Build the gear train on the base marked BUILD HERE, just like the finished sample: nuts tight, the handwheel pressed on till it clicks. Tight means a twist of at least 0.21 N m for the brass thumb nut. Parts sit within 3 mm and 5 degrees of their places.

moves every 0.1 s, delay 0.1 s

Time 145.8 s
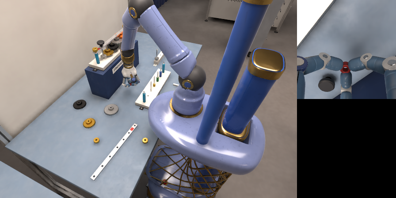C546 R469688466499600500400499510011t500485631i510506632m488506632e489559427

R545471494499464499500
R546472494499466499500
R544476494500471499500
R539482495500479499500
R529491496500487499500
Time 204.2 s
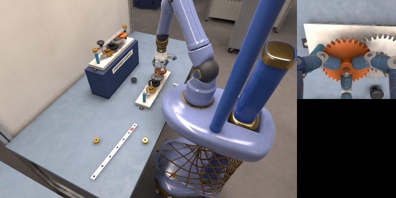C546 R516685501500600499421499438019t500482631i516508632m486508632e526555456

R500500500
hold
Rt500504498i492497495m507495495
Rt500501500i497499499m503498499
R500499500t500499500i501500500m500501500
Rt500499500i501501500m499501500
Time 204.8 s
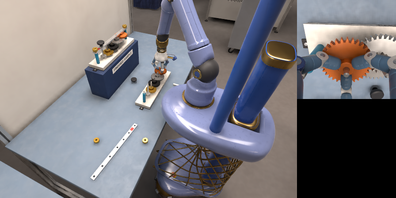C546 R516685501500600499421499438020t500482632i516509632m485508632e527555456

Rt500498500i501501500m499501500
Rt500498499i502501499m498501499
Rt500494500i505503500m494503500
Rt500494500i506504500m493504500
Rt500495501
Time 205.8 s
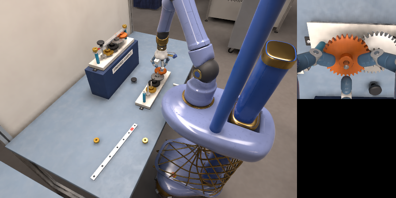C546 R516678500500600499421499438038t500473632i523514633m477513632e528551452

R493468481500495500500
R487479466500491500500
R481490455499488500500
R479499450499485499500
R478503449499483499500
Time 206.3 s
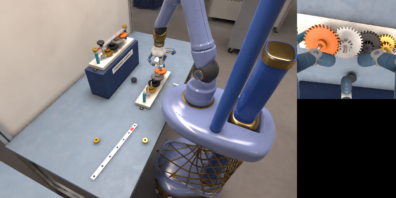C546 R510668485500600500431499427038t500473632i523514633m477513632e532543439

R478504449499482500500
R478505449500481500500
R478506448500480500500
R478506449499478500500
R478505450499478500500e491499483
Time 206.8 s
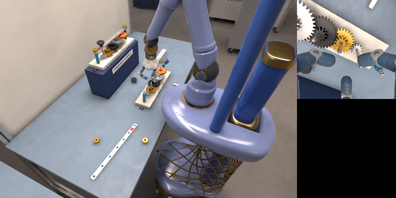C546 R498671457501600501461501408038t500473632i523514633m477513632e531540428

R477505449499477501500
R478506448499476500500
R479506449499476500500
R478506449499476501500
R478505448499476501500
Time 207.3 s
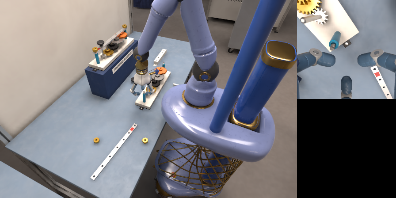C546 R486674429501600501505501400038t500473632i523514633m477513632e526540418

R478505448499477500500
R478505448499477500500
R479505449499477500500
R479506449499478500500e482510479
R478506449499479501500
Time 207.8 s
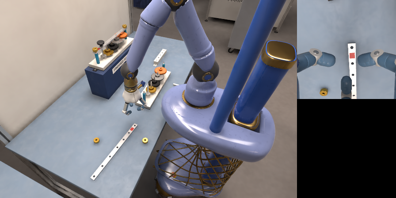C546 R475677400501600501547500412038t500473632i523514633m477513632e517544409

R477507449499480501500
R478507450499480500500
R479511450499482500500
R480516452499484501500
R483525459500485501500
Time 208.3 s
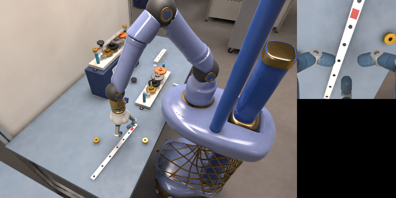C546 R463682372501600501576499434038t500473632i523514633m477513632e506552397

R487533469500488501500
R492532481499491501500
R496525492499495501500
R499514498499498501500
hold
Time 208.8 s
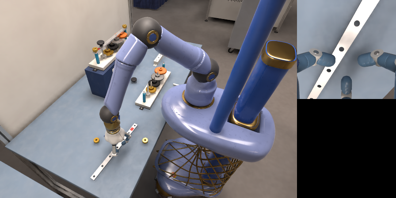C546 R458696360501600501586499449038t500473632i523514633m477513632e495566388

R500500501
hold
R500500501500500500500
hold
Rt500496500i503502500m497502500
R500502500t500492504i508505505m492505506
R500506500t500491506i508505505m492505506
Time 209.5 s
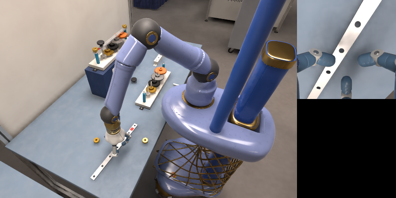C546 R458697360501600500586500449039t500472632i524514633m476514632e495567388

R500511501i506503505
R500513501i503501502
R500512501
R500510500t500498501
Rt500499500
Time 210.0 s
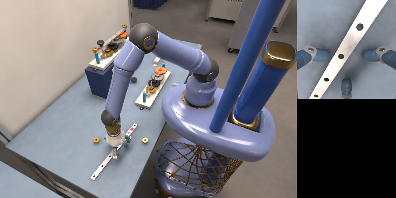C546 R458702360501600500586500449057t500464639i532518639m468518638e492570386

Rt500501499
Rt500499500
hold
Rt500503498i496498495m504498495
R500501501t500505494i496498494
Ri496498495m504498496
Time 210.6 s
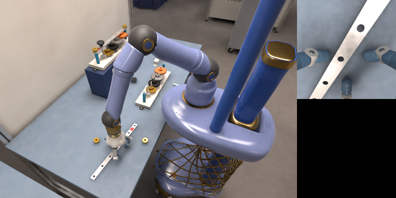C546 R458704360501600500586500449053t500465637i530517636m471517636e492571386

R500502500t500502497i496498498m504498498
R500502500i496498499m503498499
R500502500t500501500i496497500m504497499
R500502500t500502500i496497500m504497500
Rt500503500i496498500m504497500
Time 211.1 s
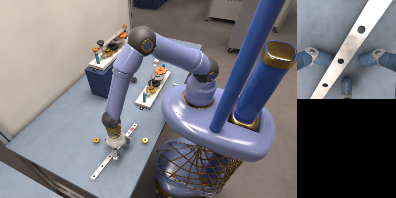C546 R458705361501600500586500449042t500469633i524514632m476514633e491572386

Rt500503500i496498500m504498500
Rt500498500i496498500m504498500
Ri496498500m504498500
Ri496498500m504498500
Ri496498500m504497500
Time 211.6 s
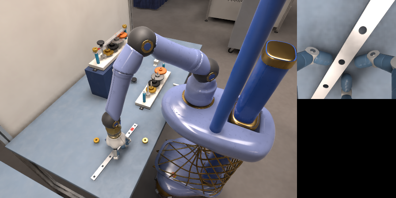C546 R458705360501600500586500449033t500468633i518511633m482511633e491572386

R501500501i496498500m504497500
Ri496497500m504497500
Rt500500501i496497500m505498500
Ri496497500m505498500
Ri495498500m505498500
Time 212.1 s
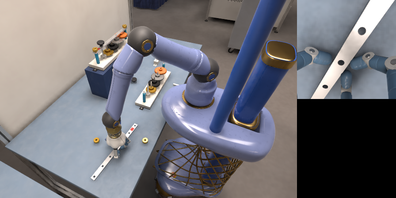C546 R458705361501600500586500449025t500468633i513507633m488507633e491572386

Ri495498500m505497500
Ri495497500m505497500
Ri495497499m505497499
Ri497498499m502498499
Rt500504499i495497495m505497495
Rt500508497i490495491m510494491
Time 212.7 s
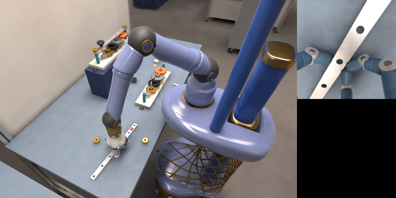C546 R458705361501600500586500449016t500468633i507504633m493504633e491572386

Rt500511495i487493488m513493488
Rt500510496i488493490
hold
R500495500
R500488500e507491499
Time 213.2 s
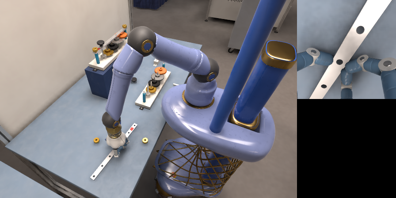C546 R458705361501600500586500449013t500470633i506504631m494504632e491572386

R500478500e511484502
R501467500
R500458501
R499453500
R500452502501502500500
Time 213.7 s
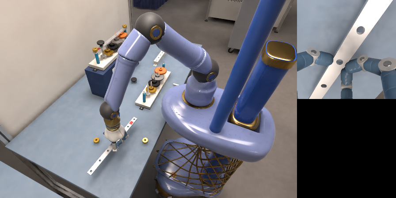C546 R458689361500600500586500449013t500470633i506504631m494504632e498563389

R501452506501506500500
R505458515500512500500
R510467525500517500500
R513476534500522500500
R515484539500525500500
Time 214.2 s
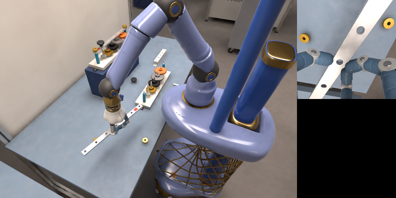C546 R461667369499600501574501433013t500470633i506504631m494504632e511549396

R516491542500528500500
R516495543500530500500
R516497543500532500500
R517498543501533500500
R517498543501534500500
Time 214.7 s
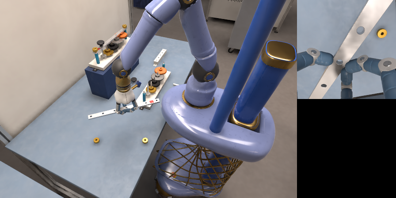C546 R470664392498600500527501404013t500470633i506504631m494504632e523541404

R517498543500535501500
R516498543500536501500
R516497543500537501500
R516497543500537501500
R516497543500537501500
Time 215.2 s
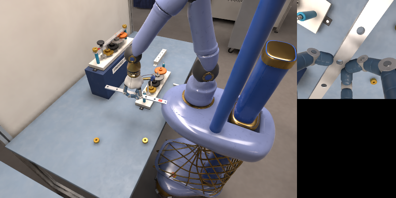C546 R479663416497600501460499408013t500470633i505504631m494504632e532538409

R516498543499537501500
R517498543499537501500
R517498543500535501500
R517497543500534501500
R517497543499534501500
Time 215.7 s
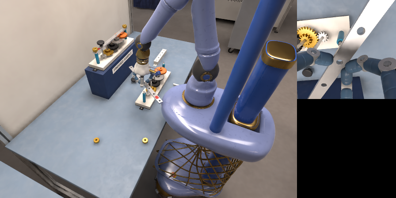C546 R488662439495600501411496454013t500470633i505504631m494504632e537536414

R517498543499533502500
R517499543499531502500e496502507
R517499543499528501500
R516501542499526500500
R516504542500524501500
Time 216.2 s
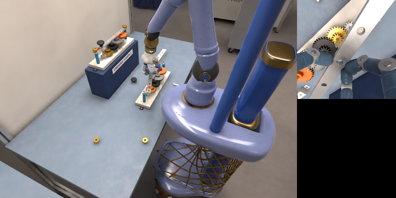C546 R497661462493600501401493512013t500470633i505504631m494503632e536537419

R514511537500520501500
R512518529500515500500
R507521519500510500500
R503518508
R501511502
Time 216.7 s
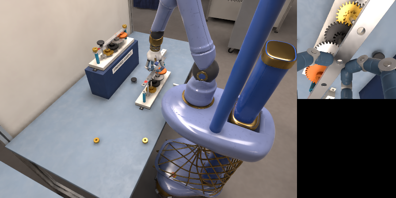C546 R503669478492600502409492540013t500470633i505504631m494503632e527542430

hold
hold
R500500499501500500500
R499505499503499499500
R499510498505499498500
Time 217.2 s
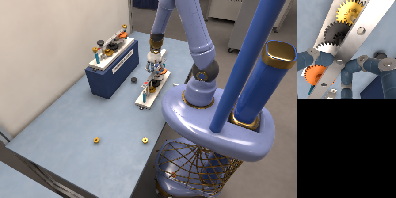C546 R503672478492600504409491540013t500470633i505504631m494503632e526543432

R499511498
R500509499
R501508500
R500508500
R500508500
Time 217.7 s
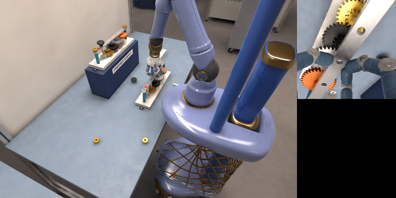C546 R503677477494600507408491539013t500470633i506504631m494503632e522545433

R500507500
R500504500
hold
hold
hold
R500500500
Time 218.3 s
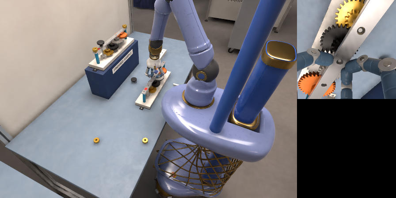C546 R503680477494600507408491539013t500470633i505504631m494503632e521547435

R500502500
R500504500
R500504500
hold
Rm512493490
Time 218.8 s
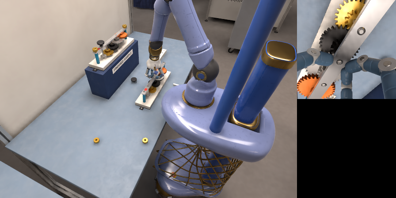C546 R502681477494600507408491539013t500470633i506504631m494503632e520548437

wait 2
Rt500505498i494496495m506496495
Rt500501500i499500500m501500500
Rt500499501i501500500m499500500
Rt500498503i502501500m499501500
Rm498501500
Rt500498504i502501499m498501499
Rt500491510i511506500m489506500
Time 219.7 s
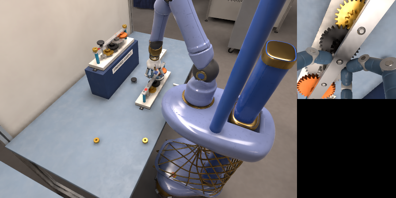C546 R503681477494600507408491539017t500467635i507505632m493504632e520548437

Rt500486510i521512502m480512501
Rt500488507i522512507m478513507
R500494500t500495502
R500487500t500498501i508504504
R496482493500498499500t500502500
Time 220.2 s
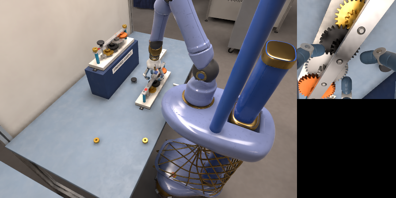C546 R502681477494600507408491539060t500453646i529517637m471517637e521547436

R489481485499495498500t500504500
R482482476499491498500t500505498
R476484468498487497500t500504496
R473487463497485497500t500504495
R471489461497485497500t500504495
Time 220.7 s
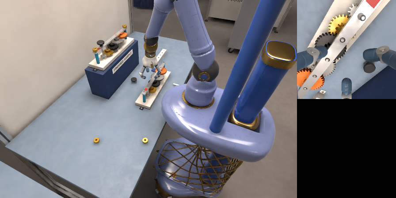C546 R496671467496600505404495527061t500459645i532518638m468519639e523542424

R473491463497486498500t500503496
R475492467497487498500
R481493474498489499500
R486495481498492499500
R493497490
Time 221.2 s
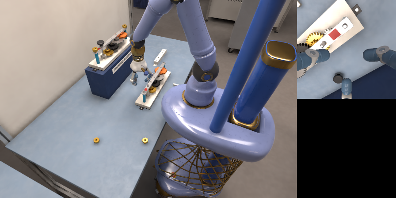C546 R482666449500600501400500502058t500463639i532518638m468519639e523541416

hold
hold
hold
R500500500t500497502i503502503m497502502
Rt500487507i513508508m487507508
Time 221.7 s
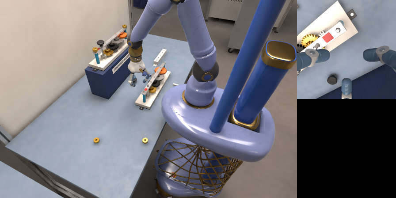C546 R481665446500600500400500499058t500463639i532518638m468519639e523541415

Rt500473509i526515509m474515509
Rt500463506i531519506m468518506
Rt500473502i522513502m478513502
Ri515509498m485508498
Rt500493498
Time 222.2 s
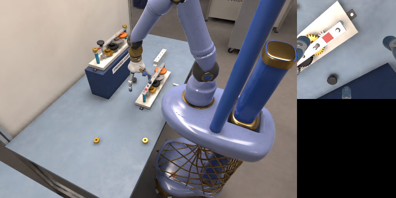C546 R481666446500600499400500499133t500425648i565537648m436537648e523541415

hold
hold
R496502494500498500500t500501500i499499500m501500500e496502495
R491504487500497500500t500512500i494496500m506497500
R486507479500495500500t500513500i489494500m510494500
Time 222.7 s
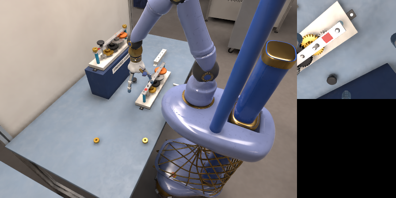C546 R480666445500600499400500498142t500419646i571541647m430540647e522542414

R482510473500493500500t500511500i490494500m509495500
R478512468500490500500t500507500i490495500m509495500
R474512465500488501500i490494500m509495500
R473513464500486501500t500504500i490494500m509495500
R473514464499485500500t500505500i490494500m509495500
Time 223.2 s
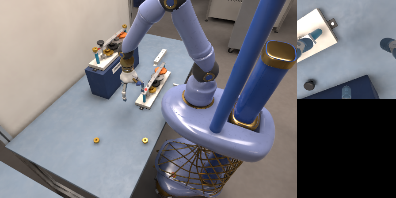C546 R470671430500600500402500483113t500435647i555532647m444532647e515545409

R474514464499484500500t500507500i490494500m509495500
R475514464499483501500t500508500i490494500m509495500
R475514464500483501500t500508500i490494500m509494500
R474515464500483501500t500508500i490494500m510494500e481517483
R474515465499483501500t500508500i490494500m510494500e482518484
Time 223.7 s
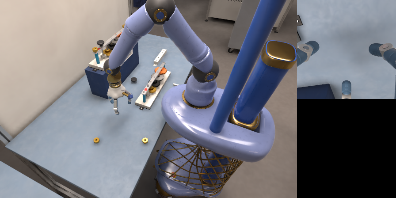C546 R456679410501600500411501454085t500445647i540523647m457525647e505553402

R474514464499483501500t500508500i489494500m511494500
R474514464500484501500t500511500i495497500m511494500
R475514464500485501500t500512500i495497500m505497500
R475514464499486500500t500512500m505497500
R475513466499487500500t500502499i496498499m504498499
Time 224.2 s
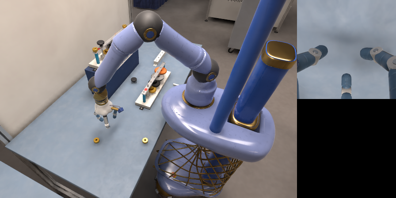C546 R441687391501600500430501429055t500460647i529516647m472516647e495564392

R477512468500489501500t500506498i490494496m511494496
R480510472500492501500t500505500i499500500m501500500
R485507478499494501500t500506500i496498499m505497499
R490505486t500499501i504503502m495502502
R495502494500499501500t500501500
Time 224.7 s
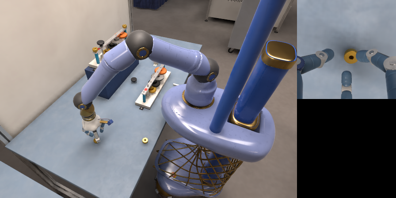C546 R430693374501600500444501417039t500470646i523513646m478513646e489576386

hold
R500500500t500501500
Ri501500500
R500501500m500501500
R501507501
